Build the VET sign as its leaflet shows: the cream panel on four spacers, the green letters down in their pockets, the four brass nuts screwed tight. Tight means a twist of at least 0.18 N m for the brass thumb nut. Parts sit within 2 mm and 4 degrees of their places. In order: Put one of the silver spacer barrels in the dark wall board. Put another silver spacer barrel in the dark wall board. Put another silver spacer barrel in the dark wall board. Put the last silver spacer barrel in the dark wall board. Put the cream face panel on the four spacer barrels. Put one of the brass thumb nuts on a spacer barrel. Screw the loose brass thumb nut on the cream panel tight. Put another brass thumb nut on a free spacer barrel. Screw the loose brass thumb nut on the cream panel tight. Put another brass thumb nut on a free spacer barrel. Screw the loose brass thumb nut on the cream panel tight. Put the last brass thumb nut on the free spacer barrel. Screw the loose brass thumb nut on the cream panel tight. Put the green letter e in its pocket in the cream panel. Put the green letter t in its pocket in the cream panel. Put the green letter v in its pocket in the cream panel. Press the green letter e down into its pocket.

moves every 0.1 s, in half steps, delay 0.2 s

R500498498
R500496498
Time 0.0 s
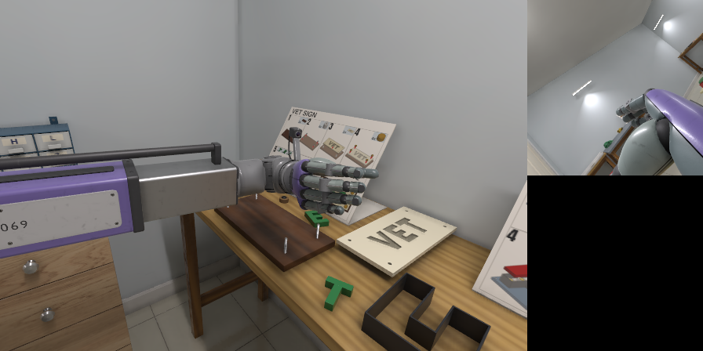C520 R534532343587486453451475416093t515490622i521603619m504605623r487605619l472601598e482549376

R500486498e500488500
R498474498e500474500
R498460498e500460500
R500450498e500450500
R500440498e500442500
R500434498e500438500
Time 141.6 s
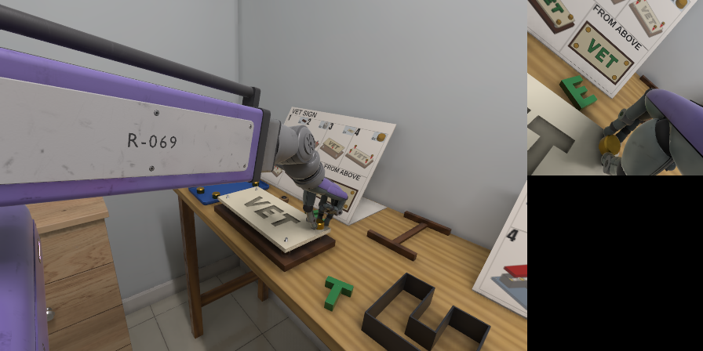C520 R531580392500600500582500558020t512529621i525563623m506565622r492529568l483530558e496524353

Rt502498500i500503500m500503501
Rt501494500i500509500m500506501r500500503l500500504
Rt501494500i500510499r499501506l500501507
Rt501497500i500504499r499502507l500501507
Rt500500501i500499500m501500500
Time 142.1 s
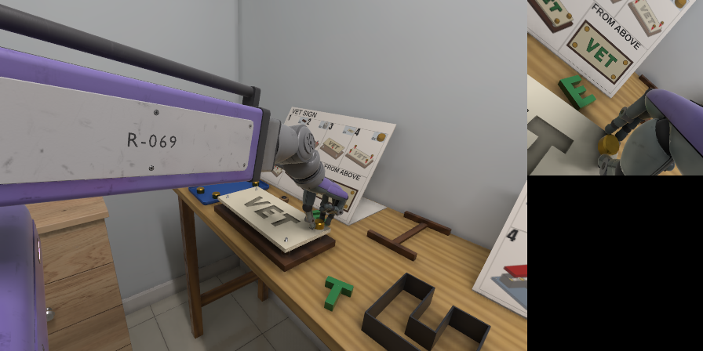C520 R531580392500600500582500558032t515524622i524572623m506570623r492529571l483530562e496524353

Rt500502500r500501503
Rr500501502l499501503
Rt500501500
Rl499501504
hold
R500498498500484500500
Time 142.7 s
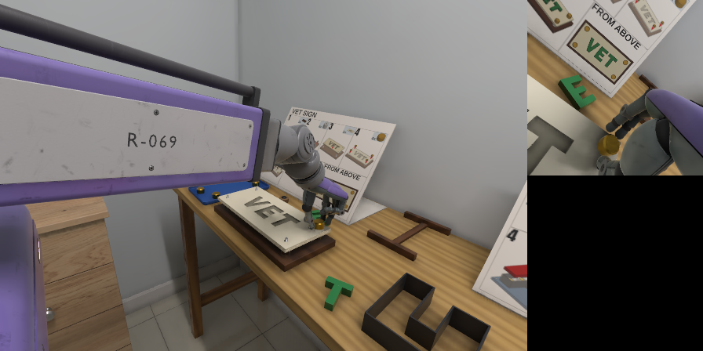C520 R531580392500600500582500558031t515524622i524571623m507570623r491531578l482532569e496524353

R498500498500448500500
R500500498500416502500
R502498498502398502500
R502496498502398502500t500502500i500496500m500498500
R502496500504426501500t500505500i500492500m500495500
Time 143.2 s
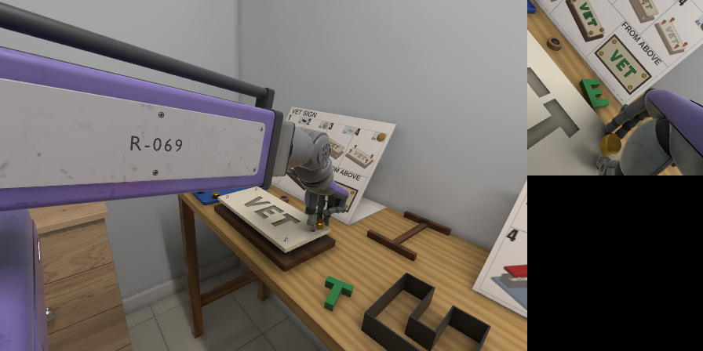C520 R531580392500600499547501588031t515524622i524571623m507570623r491531578l482532570e505524348

R502496500t500505500i500492499m500495500
R500498498502492502500t500505500i499493499m500495500
R500498498t500499500i499498500m500495500
R500498498500500500500t501507498i499497500m499496499l501500500
Rt503525490i498488497m499488495r500499496l501500498
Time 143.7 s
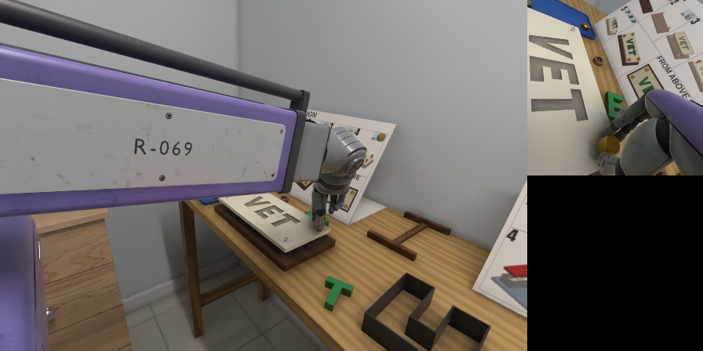C520 R531580392500600501516499599021t515528622i524564623m507565623r491531578l482532570e513524346

Rt504532485i498484495m499485492l502499496
Rt503528487m499486493r500499496
Rt503528488i497485496m499486494r500499496l502500496
Rt503527488r500499496l502499496
Rt503526489i497486496r500499496
R502496498500504500500m500487495r500499496l501499496
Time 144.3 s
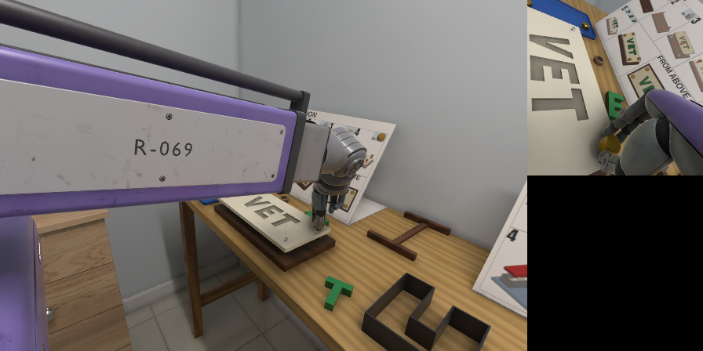C520 R531580392500600500516500599016t515531622i524562623m505563622r492530573l483531564e513524346

R502496498500536500500t502523491i498489497m501489496r500499496l500499496
R501498496500576500500t502520492i498490497m501491496r500499496l500500497
R499496496500600500500t502518494i498492498m500492497r500499496l500500498
R500498498500602500500t504517494r500500496
R502498498500586498500t504510497i499495499m500494498r500500498
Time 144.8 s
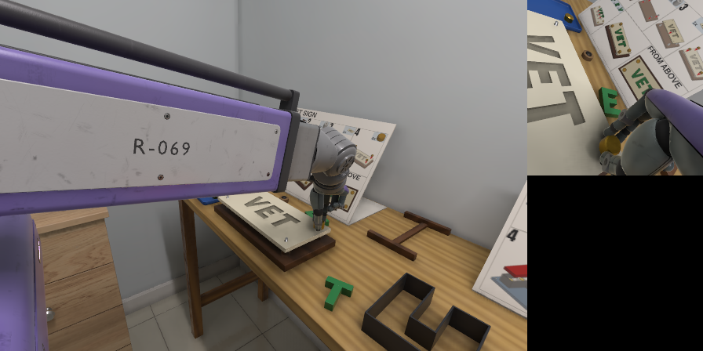C520 R531580392499600500546500589017t512531621i524561623m507564623r492529568l483530559e503524348

R502496498500552498500t503501500i500499500m500498500r500500501l500500501
Rt504499500i500501500m501500500r500500502
Rm500500499
Rt502499500i499502500m500500499
Rm500500499
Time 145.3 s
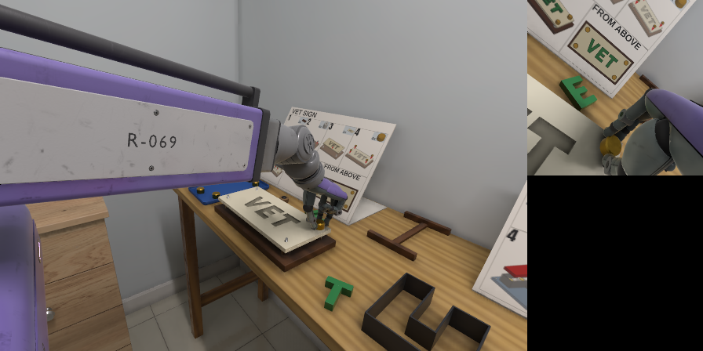C520 R531580392500600500582500557020t511529622i525562623m507566624r492528568l483530559e496524353

R502498498t501496500i500504500m500503500
Rt502494500i500511500m500507500r500501503l500501504
Rt502496500i500509499l500501505
Ri500504499m499502499
Rt501501500i500499499m499498499r499501503l499501507
Rm500498500r499501503
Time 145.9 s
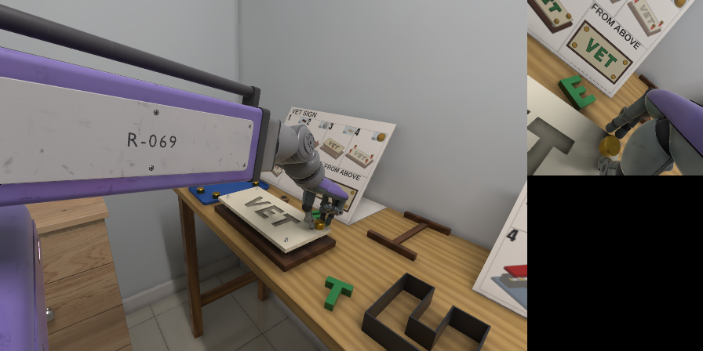C520 R531580392500600500582500557034t514524622i524572623m507573623r492529572l483531563e496524353

Rr499501503l500501506
Rr500501503l500501502
Rt501500500r500501503l500501502
Rl500501502
hold
R500498498500498500500
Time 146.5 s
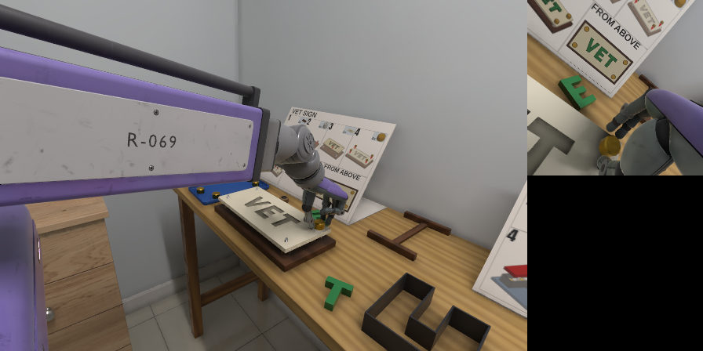C520 R531580392500600500582500558031t515525622i524571623m507571623r491532578l482532570e496524353

R499500496500470500500
R501500496500434500500
R501498496500408500500
R504496497502398500500
R502496498502406502500t500502500i500499500m500497500
R502496500504438501500t500505500i500495500m500494500
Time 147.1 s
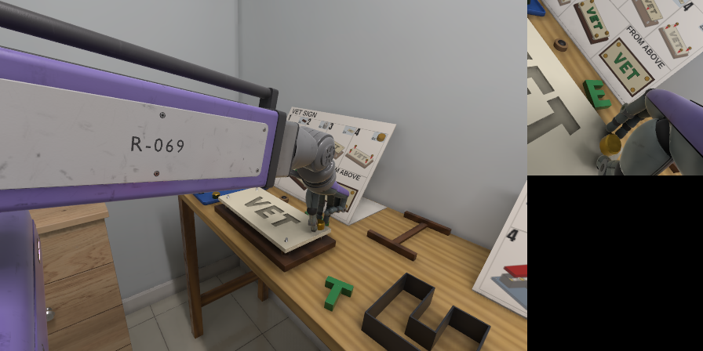C520 R531580391500600499542501591031t515525622i524571623m507571623r491532579l482532570e506524347

Rt500508500i500492500
Rt500504501i500491500m500494500
Rt500498500i500496500m500494500
Rt500503499i499499500m500497499r500500499
Rt502522491i498491497m499490495r500499497l501500498
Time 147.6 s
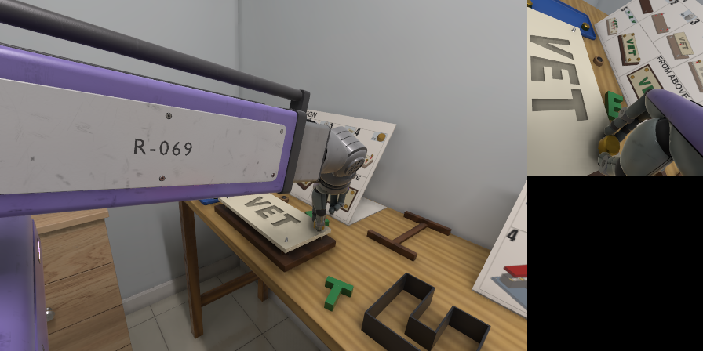C520 R531580391500600501516499599021t515528623i524564623m507565624r491532579l482532570e513524346

Rt505536482i497483494m499483491r500499496l502499496
Rt506540479i497480493m499480490r500499496
Rt506540477i497480493m499479489r500499496l502499496
Rr500499496l502499496
Rt503536481i497484495m495482491r500499496
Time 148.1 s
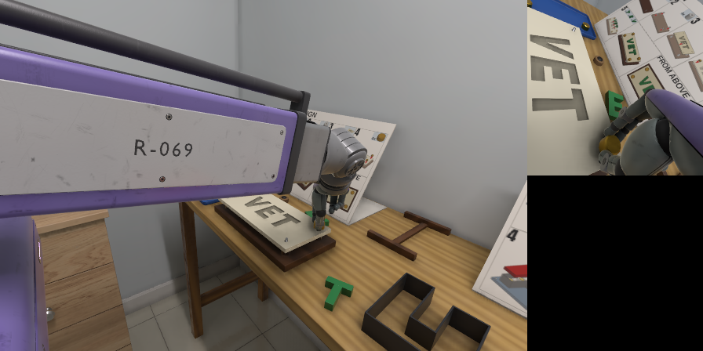C520 R531580391500600501516499599016t517531622i524561622m510563622r491531575l483531566e513524346

R498494498500512500500t502535482i497486495r500499496l501499496
R499496496498548500500t502530485i497488496m496485493r500499496l500500496
R499496496498584500500t502522491i498492498m498489495r500499496
R499496496500600500500t503517494i498496499m499490496r500499496l500500497
R502498498500600498500t506518493i498495498m498487495
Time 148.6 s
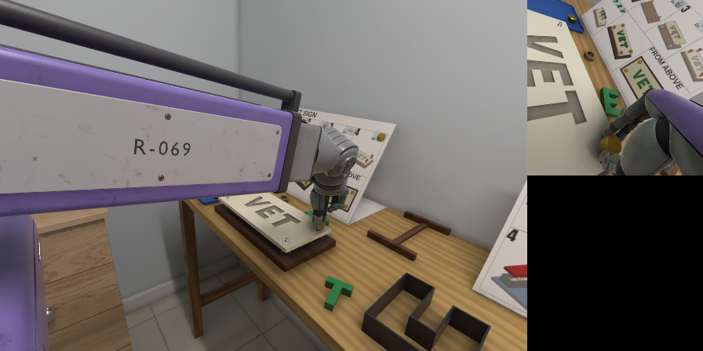C520 R531580391499600500551501586017t512532621i525561622m507566623r492529569l483530559e506524347

R502496500500576498500t504508498i499497499m500494498r500500499l501500500
R504496497500542498500t501499500i500499500m501500500r500501502l500500502
Rt502499500i500501500l500500502
Rt503499500i500501500m501501500
Ri500501500
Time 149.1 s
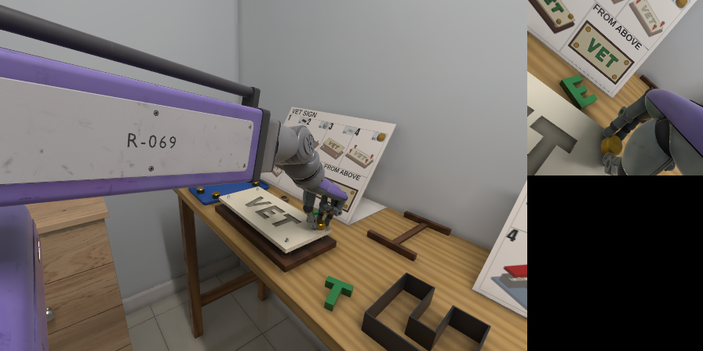C520 R531580391500600500582500557020t510530621i525562623m507567623r492529569l483530559e496524353

R500498498t501499500i500501500m500502500
Rt501495500i500505500m500505500r500500501l500500501
Rt502493500i499508500r500501503l500500504
Rt502495500m499503499r500500505l499501507
Rt502499500i499503500m499499499
Rr499501503l500501504
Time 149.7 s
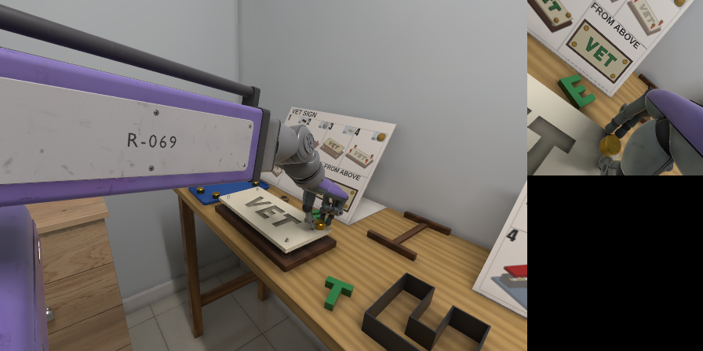C520 R531580391500600500582500557033t513524621i524571623m507572623r492530573l483530563e496524353

Rr499501502l500501502
Rr500501502l500501502
Rr500501502l500501502
Rl500501502
R500494498l500501503
R498476500
R493458505502498500500t501497500i500503500m500503500
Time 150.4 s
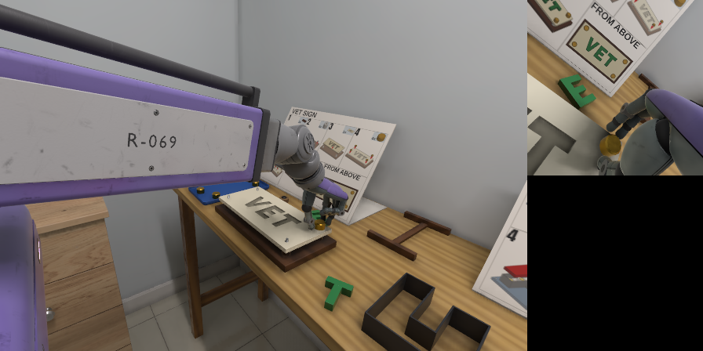C520 R531579391500600500582500557031t514524621i524571623m506571622r491531578l482532569e496524353

R479458518505496497500
R462470534509494496500
R441482554513490493500
R428486567517486493500
R415490576515484493500
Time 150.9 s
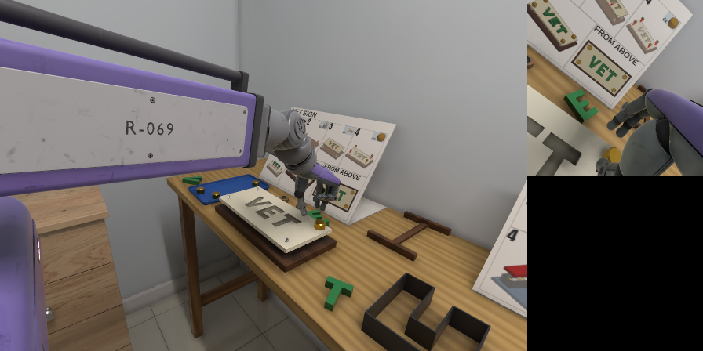C520 R525572398503600505580495560037t515522621i524574623m506574623r491531578l482532570e490519355

R411496577513484493500
R411500577509484494500
R411502575507484496500
R414504572504484497500
R420508567502486500500
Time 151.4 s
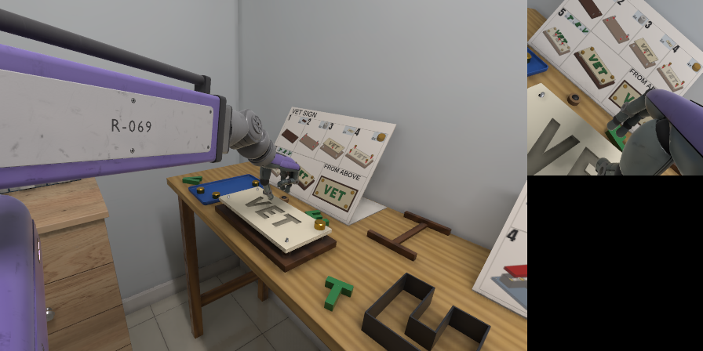C520 R501571419507599515570484570037t515521621i524574623m506574623r491531578l482532570e474521365

R425510562500486500500
R426512560496486501500
R426514560494488501500
R426516560493488504500
R426518558493488504500
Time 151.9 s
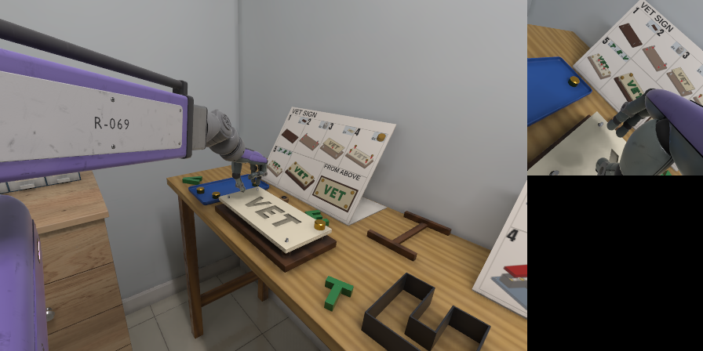C520 R484574433507599513562486577037t515521621i524574623m506574623r491531578l482532570e461523379

R425520556491486504500
R425522556489488506500
R429522553487488507500
R442520544487490507500
R456514533491492504500
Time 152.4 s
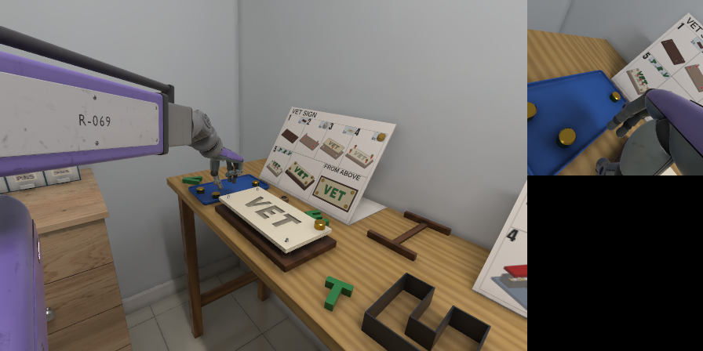C520 R465580448502600503553496584037t515521621i524574623m506574623r491531578l482532570e450526395

R475508517495496503500
R491502504498498502500
R500498498
hold
hold
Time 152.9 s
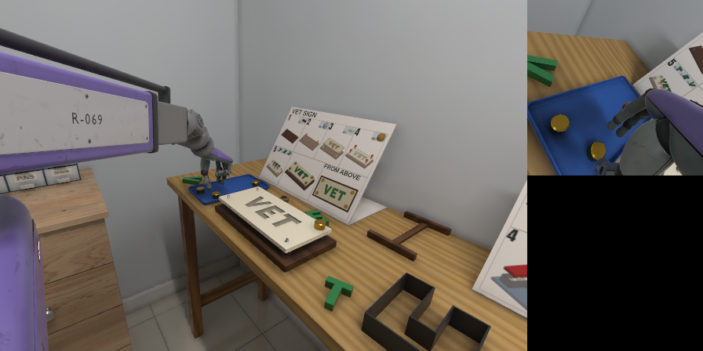C520 R460582452500600500551500586037t515521621i524574623m506574623r491531578l482532570e447527401

R502510498
R502530498
R502542498
R502540500
R502526500
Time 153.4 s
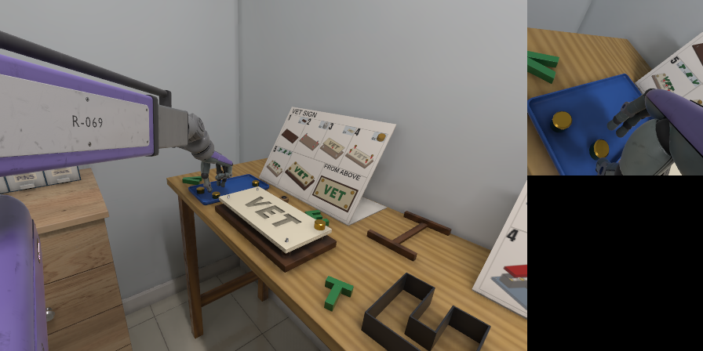C520 R460587452500600500551500586037t515521621i524574623m506574623r491531578l482532570e447531401

R502512498
hold
Ri500501500
Rt500503500i500498500m500497500
Rt500504500i500497500m500496500
Rm500496500
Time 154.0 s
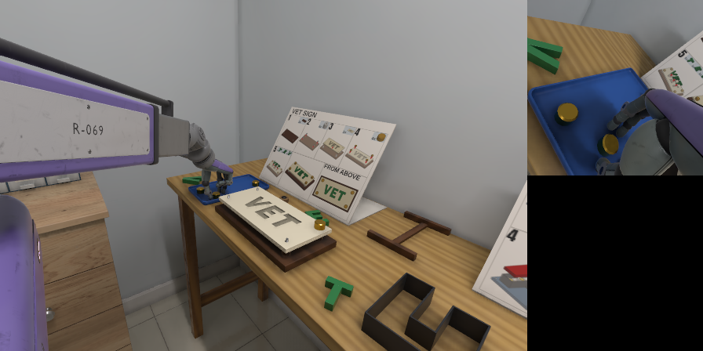C520 R460591452500600500551500586037t515522621i524574623m506573623r491531578l482532570e447534401

Rt500503500i500497500m500496500
Rt500503500i500497500m500496500
Rm500496500
Rt500503500i500497500m500496500
Ri500497500m500496500
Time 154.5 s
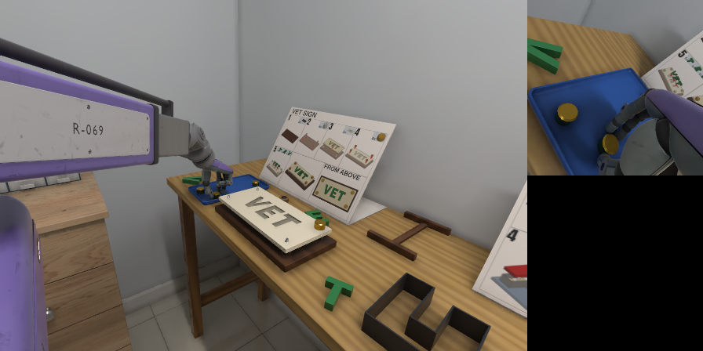C520 R460591452500600500551500586025t515527621i524569623m506566623r491531578l482532570e447534401

Rt500503500m500496500
Rt499498500i500497500m500501500
hold
Ri500497500
Ri500497500
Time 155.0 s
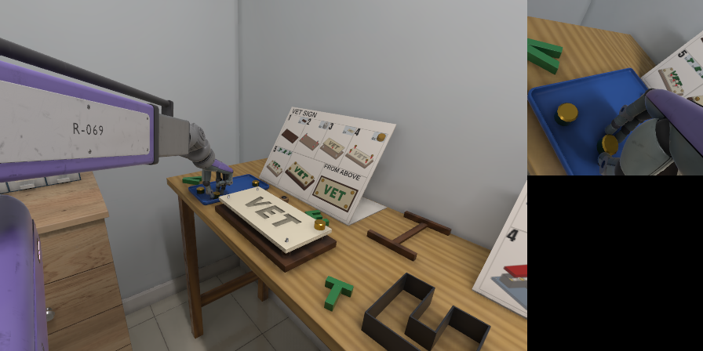C520 R460591452500600500551500586024t515527622i524565623m506566623r491531578l482532570e447534401

Ri500497500
hold
R500496498t501505499i499499499m500498499r500500499l501500500
R500484498t501507499i499498499m500497499r500499496l501499496
R500470498m500497499
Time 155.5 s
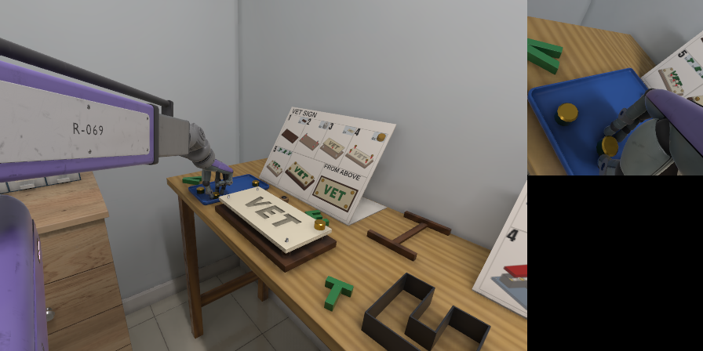C520 R460591452500600500551500586022t515527621i524563623m506565622r491531578l482532570e447534401

R502462498i499497499r500499496l501499496
R502464498t500506498i499495499m500497499r500499496l501499496
R502476500t500508498m500496499r500499496
Rt501509497i499494499r500499496l501500496
Rt501511497i499494499m500495498r500499496l501500496
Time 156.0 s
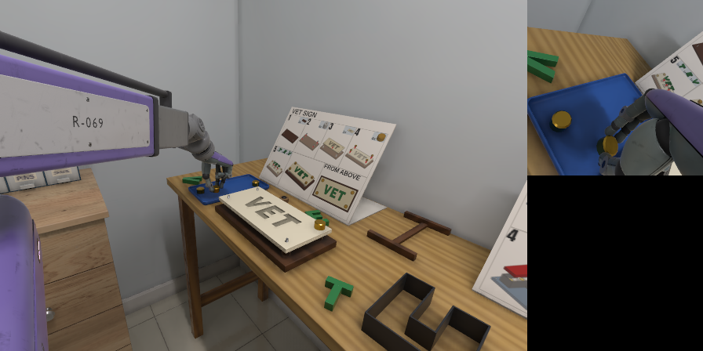C520 R460584452500600500551500586020t515528621i523563622m506564622r492530573l483531564e447528401

R500498498t501512497i499493499m499494498r500499496l501500496
Rt501512496r500499496l501500497
R505494497502488500500t501513496i499491498m500493498r500499496l500500498
R515486495502466500500t501514496m500492498r500500496l500500498
R527480493500444500500r500500496
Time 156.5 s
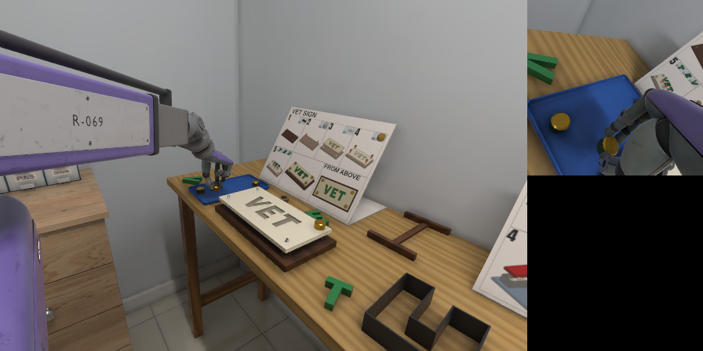C520 R461583452500600500547500588019t515529621i524562623m506563622r492528567l483531558e448528401

R535476491500426500500
R541476492500416500500
R541476492500412502500
R541478492500410502500
R541480492500410502500
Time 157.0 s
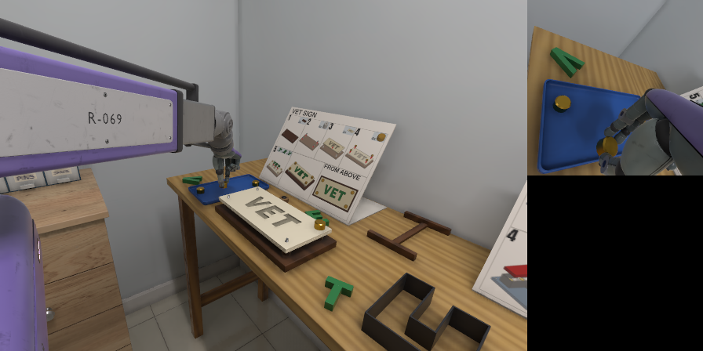C520 R469579450501600500484501599019t514529622i524562623m506563623r492528565l483531556e468524399

R541482492502412502500
R541484490500412502500
R541486490500412502500
R541488490498410500500
R541490490498412500500
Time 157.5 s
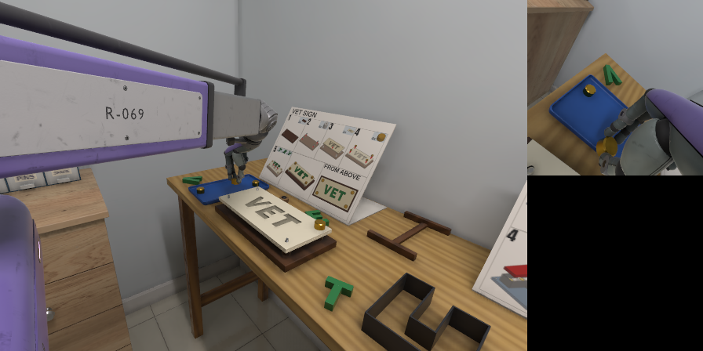C520 R478576448501600501427500568018t514529622i524562623m506563623r492528565l483531556e491522408

R541492490498410500500
R541494490498410500500
R539496490498410500500
R535498491498420500500
R531498492498432500500
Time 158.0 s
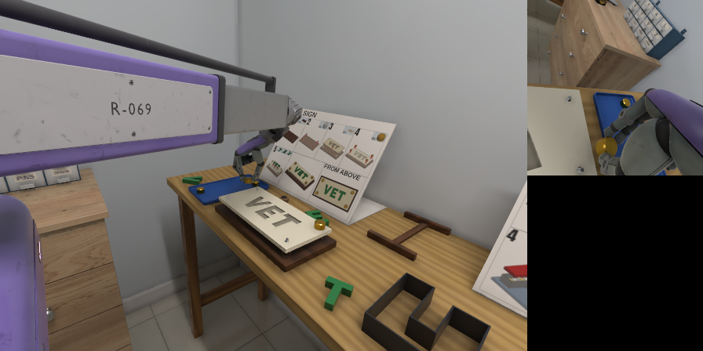C520 R489574446500600502400500493018t514529622i524562623m506563623r492528565l483531556e505521426

R519498494498456500500
R509498496498478498500
hold
hold
R499496496
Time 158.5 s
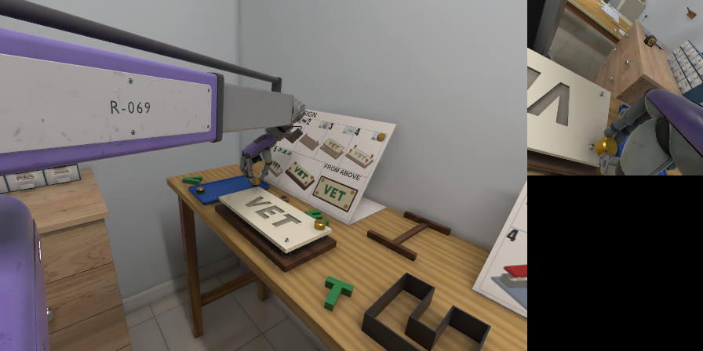C520 R492575446500600501406500467018t514529622i524562623m506562623r492528565l483531556e507521435

R504500489498500500500
R506504480
R507508482
R504510487
R501510494
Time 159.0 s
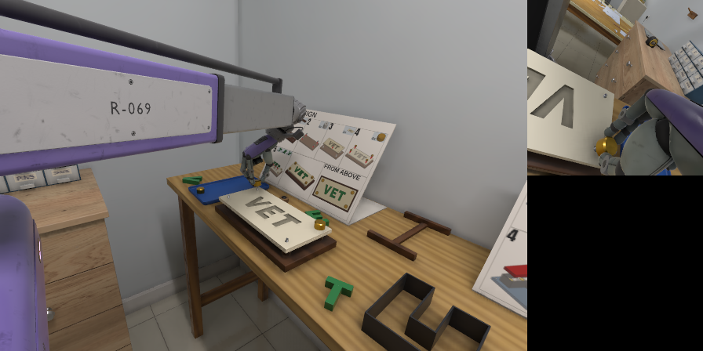C520 R493576443500600500406500467018t514529622i524562623m506562623r492528565l483531556e508522433

R501510496
hold
hold
hold
R500500498500526500500t501517494m500493496r500501498
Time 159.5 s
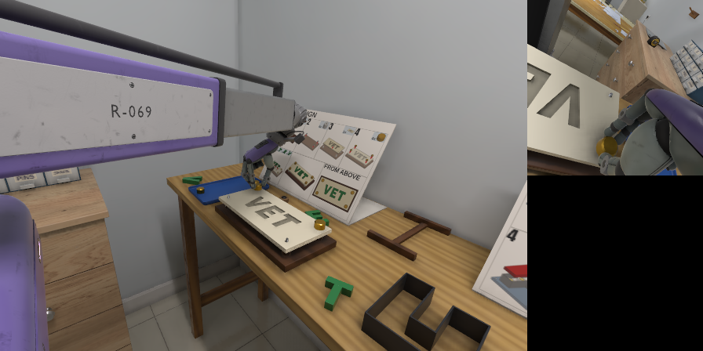C520 R493578442500600500406500467018t515528622i524562623m506562622r492528565l483531556e508524432

R499500496500554500500t501518494i499492498m500492496
R499500496500586498500
R500500498500608498500t502518494
R500500500502620500500
R500500500502624500500
